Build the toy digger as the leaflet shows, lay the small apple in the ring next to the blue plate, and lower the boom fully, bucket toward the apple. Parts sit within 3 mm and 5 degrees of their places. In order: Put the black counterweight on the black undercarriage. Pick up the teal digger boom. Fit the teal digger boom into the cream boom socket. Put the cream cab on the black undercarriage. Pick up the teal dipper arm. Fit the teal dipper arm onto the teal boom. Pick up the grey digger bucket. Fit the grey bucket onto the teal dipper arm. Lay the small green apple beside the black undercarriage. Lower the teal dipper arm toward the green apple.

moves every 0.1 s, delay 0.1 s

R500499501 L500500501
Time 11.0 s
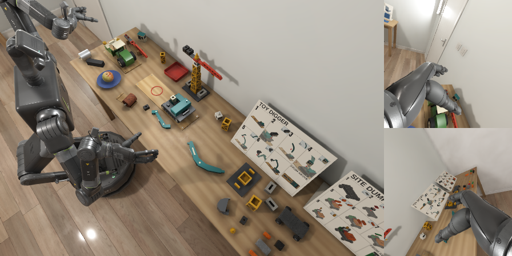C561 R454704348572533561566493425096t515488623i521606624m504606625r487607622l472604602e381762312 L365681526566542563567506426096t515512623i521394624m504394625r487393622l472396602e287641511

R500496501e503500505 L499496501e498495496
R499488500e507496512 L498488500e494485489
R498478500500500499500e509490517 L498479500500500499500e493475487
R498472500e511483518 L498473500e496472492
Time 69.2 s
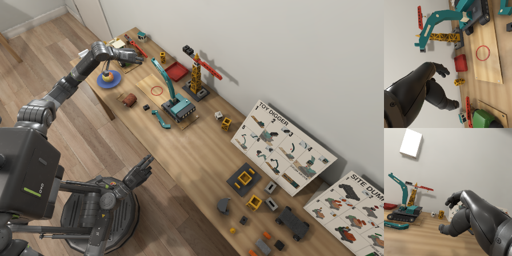C561 R448738341541549577558421520054t515512624i524582626m506581626r490540566l479539559e399740222 L415725492505576565401495514076t515499625i524408626m506408625r490460566l479461559e332729441

L483506520491517500500
L487506514492517500500
L491504509492517501500
L494502506493516501500
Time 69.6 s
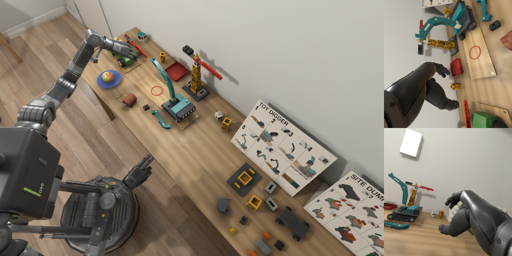C561 R448738341541549577558421520054t515512624i524582626m506581626r490540566l479539559e399740222 L408728500519584551408498538076t515499625i524408626m506408625r490460566l479461559e333726443

L497500503496511500500
L499499500
hold
hold
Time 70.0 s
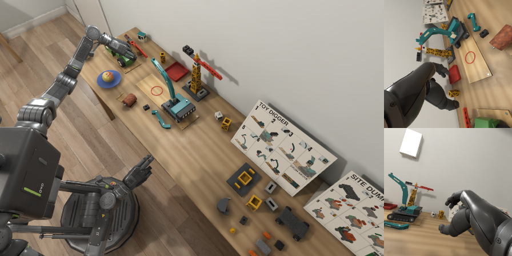C561 R448738341541549577558421520054t515512624i524582626m506581626r490540566l479539559e399740222 L407729501525586544413500550076t515499625i524408626m506408625r490460566l479461559e334724444

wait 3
L501499499
hold
L501499499
hold
hold
B500502500
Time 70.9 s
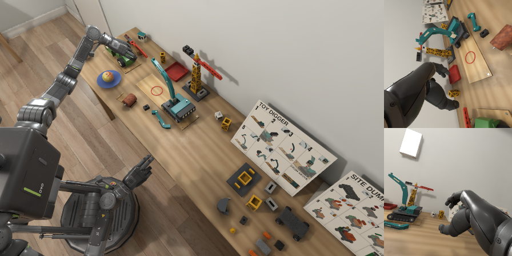C561 R448738341541549577558421520054t515512624i524582626m506581626r490540566l479539559e399740222 L408729501525586544413500550076t515499625i524408626m506408625r490460566l479461559e334723444

B499507500
B498515500
B497524500
B496532500
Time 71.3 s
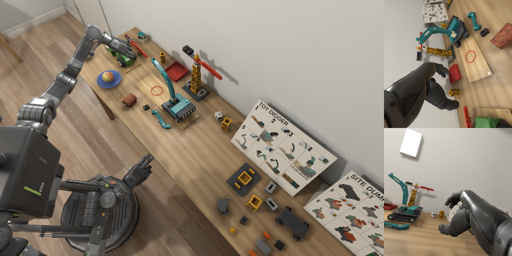C561 R448738344541549577558421519054t515512624i524582626m506581626r490540566l479539559e398740228 L407728504525586544413500550076t515499625i524408626m506408625r490460566l479461559e333723450

B494539500
B493546500
B493552500
B493555500
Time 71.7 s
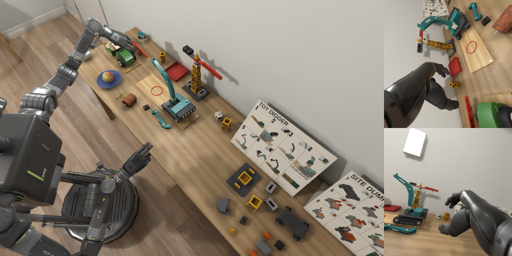C561 R445738362541549577558421520054t515512624i524582626m506581626r490540566l479539559e395740246 L404729522525586544413500550076t515499625i524408626m506408625r490460566l479461559e330723468

B492559500
B491562499
B491563499
B491564500
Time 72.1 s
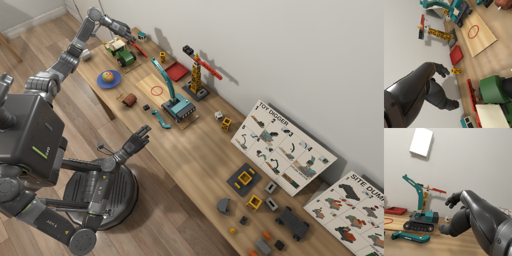C561 R441738386541549576558421519054t515512624i524582626m506581626r490540566l479539559e390740271 L401729546525586544413500550076t515499625i524408626m506408625r490460566l479461559e326723493

B491562500
B492560500
B492557500
B493553500
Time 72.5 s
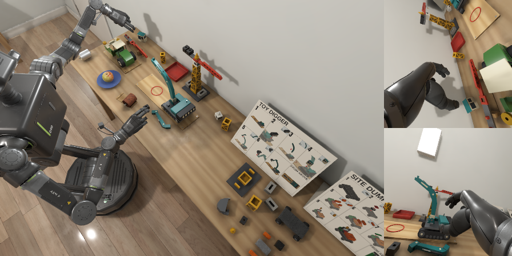C561 R437738411541549576558421520054t515512624i524582626m506581626r490540566l479539559e386740295 L396729572525586544413500550076t515499625i524408626m506408625r490460566l479461559e322723517

B493548500
B494542500
B495535500
B497527500
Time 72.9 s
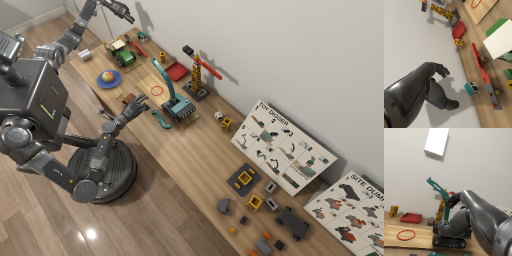C561 R433738431541550576558421520054t515512624i524582626m506581626r490540566l479539559e383740313 L393729591525586544413500550076t515499625i524408626m506408625r490460566l479461559e319724535

B498519500
B498511500
hold
hold
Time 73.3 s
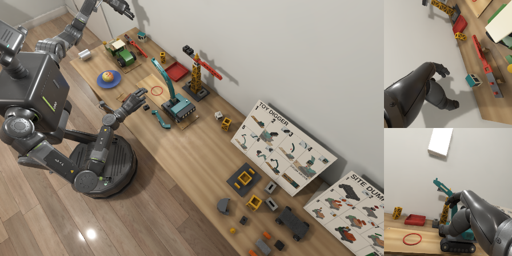C561 R432738437541550576558421520054t515512624i524582626m506581626r490540566l479539559e382740318 L392729598525586544413500550076t515499625i524408626m506408625r490460566l479461559e318724541

hold
hold
hold
hold
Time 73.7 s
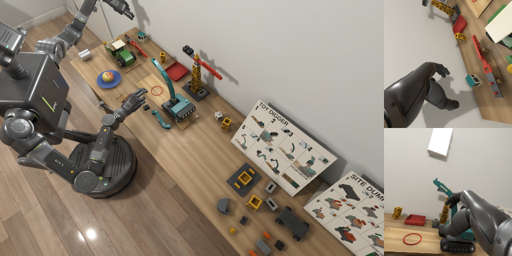C561 R432738437541549577558421519054t515512624i524582626m506581626r490540566l479539559e382740318 L392729597525586544413500550076t515499625i524408626m506408625r490460566l479461559e318723540

hold
L500498498500500500500
hold
hold
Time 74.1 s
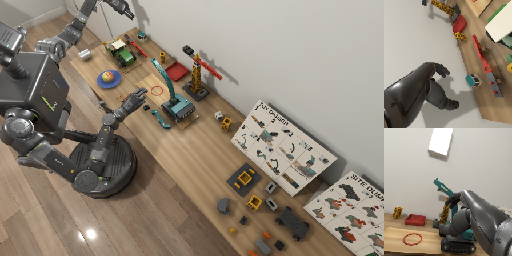C561 R432738437541549576558421519054t515512624i524582626m506581626r490540566l479539559e382740318 L392729597525586544413500550076t515499625i524408626m506408625r490460566l479461559e318723540

L506510499
L513523499
L519535500
L522540500
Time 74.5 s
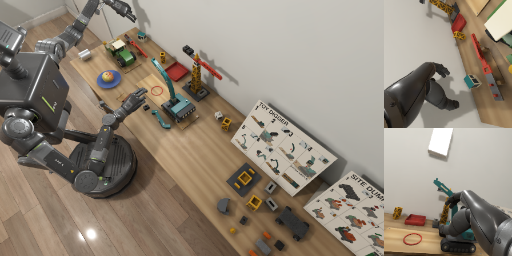C561 R432738437541549576558421519054t515512624i524582626m506581626r490540566l479539559e382740318 L396737597525586544413500550076t515499625i524408626m506408625r490460566l479461559e319726540

L522542500
L520539499500500500500
L516535500
L511530502
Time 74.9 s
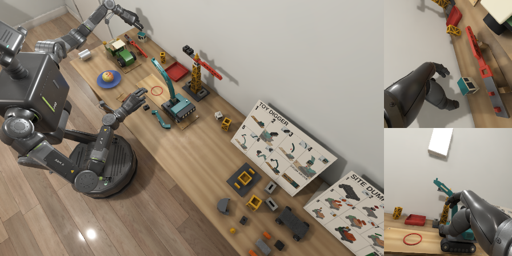C561 R432738437541549576558421519054t515512624i524582626m506581626r490540566l479539559e382740318 L404754598524587543413499550076t515499625i524408626m506408625r490460566l479461559e323730538

L507524503
L504518502
L501510500
hold
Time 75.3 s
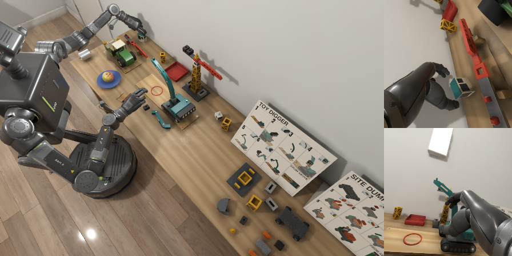C561 R432738437541549576558421519054t515512624i524582626m506581626r490540566l479539559e382740318 L407762599525587543413500550076t515499625i524408626m506408625r490460566l479461559e325732537

hold
L500498499
hold
R504499495499500498500 L500501500
R511499489496501495500 L501506501500499500500
R519499481494501493500 L502511502500498500500
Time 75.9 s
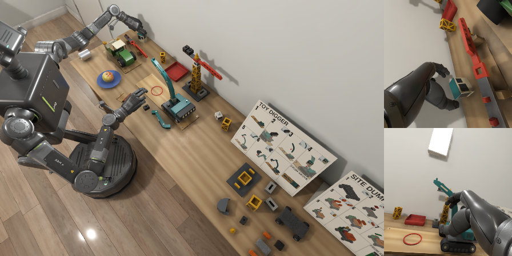C561 R433738436542550576557420520054t515512624i524582626m506581626r490540566l479539559e382739317 L407763599525587543413500550076t515499625i524408626m506408625r490460566l479461559e325732536

R527500474495501493500 L502513502500497500500
R532500469496501494500 L502512502
R536500466496501494500e495493485 L502512502500498500500
R537499464497501495500e494495488 L502509502t500495500i500505500m500506500
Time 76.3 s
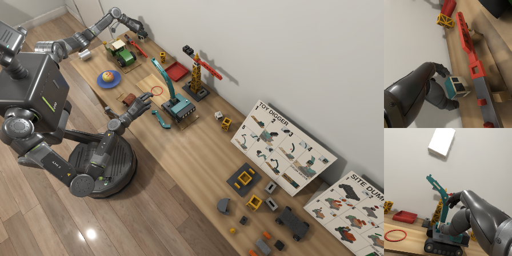C561 R445738425548551571550417526054t515512624i524582626m506581626r490540566l479539559e380736311 L408768600523587544412500547076t515499625i524408626m506408625r490460566l479461559e327733535

R537499465497501496500 Lt500490500i500510500m500511500
R537499464497501496500 Lt500489500i500511500m500512500
R536500466497501495500 L499499499t500489500i500511500m500512500
R533500468497501495500 L499495499t500490500i500512500m500511500
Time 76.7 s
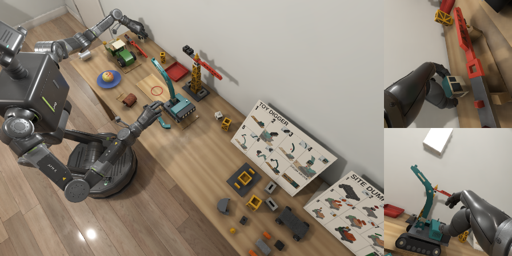C561 R460738411552551568545415529054t515512624i524582626m506581626r490540566l479539559e377739310 L408770601523587544411500546056t515489625i524418626m506419625r490460566l479461559e328734535

R530500471496501495500 L500488498t500495500i500505500m500501500
R526499475496501494500 L500479494t500497499i500501499m500501499
R520500479495501493500 L499471488t501488498i499503499m500504498r500500498l500500498
R513500485496501493500 L497465479t501480497i499509498m500510497r500500497
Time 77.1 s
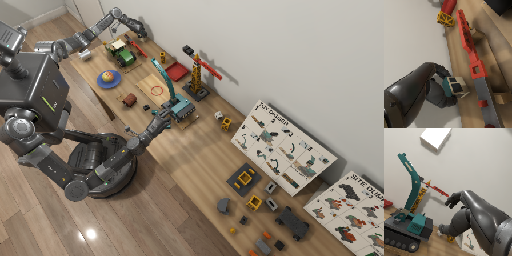C561 R472738400557551565538414534054t515512624i524582626m506581626r490540566l479539559e375745315 L408765599523587544411500546051t515488624i524422625m506421625r490460566l479461559e325733536

R506499493 L497461468t501479497i499510499m500511498l501500497
R501500498499501499500 L496462459500502500500t501478496i499512498m499513497r500500497
L497465455500503500500r500500497l501499497
L498469451499504500500
